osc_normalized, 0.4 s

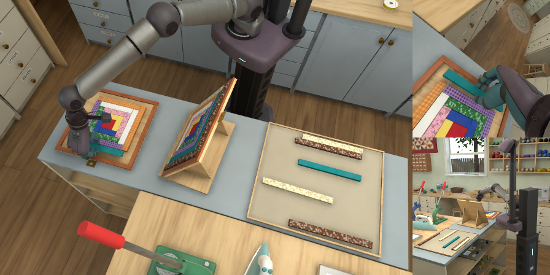R 759 -63 930, -26 -14 -96, 83 47 -29, 17, tips 15 28 125, 24 60 126, 6 59 126, -10 42 59, -22 41 54. Base. Camera 819 525 1894, -33 -31 -89, -70 72 1

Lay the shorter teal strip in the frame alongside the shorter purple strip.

[-0.015, -0.010, -0.132, -0.001, 0.001, 0.014, 0.96, 0.000, 0.000, 0.000, 0.000, 0.000, 0.000, 0.000, 0.000, 0.000, 0.000, 0.000, 0.000, 0.000, 0.000, 0.000, 0.000, 0.000, 0.000]
